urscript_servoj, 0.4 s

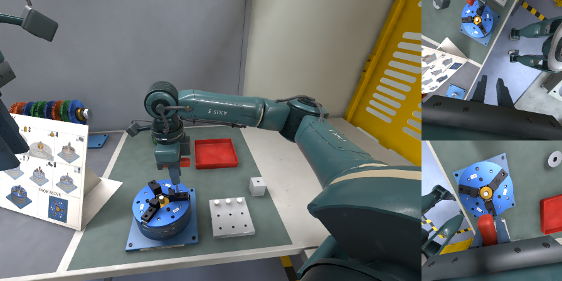R joints 80 46 -73 107 -94 103 5, 440 -199 168, -1 -3 -100, 82 -58 1, 17. L joints 131 18 -100 89 -51 95 -36, 398 31 380, 0 0 -100, -96 27 0, 22. Torso joints 430. Base. Head -37 34. Camera 100 -53 525, 66 -50 -57, -60 -80 0
servoj([1.3968, 0.8002, -1.2824, 1.8686, -1.6445, 1.7901, 0.0886]) # right
rq_move(215) # right
servoj([2.2899, 0.3098, -1.7392, 1.5536, -0.8942, 1.6529, -0.6280]) # left
rq_move(204) # left
set_torso([0.430])
set_base([0.000, 0.000, 0.0000])
set_head([-0.6478, 0.6021])

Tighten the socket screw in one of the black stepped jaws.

servoj([1.4061, 0.8161, -1.2997, 1.9028, -1.6722, 1.7578, -0.8611]) # right
rq_move(255) # right
servoj([2.2876, 0.3115, -1.7408, 1.5591, -0.8966, 1.6481, -0.6260]) # left
set_torso([0.431])
set_base([0.000, 0.000, 0.0002])
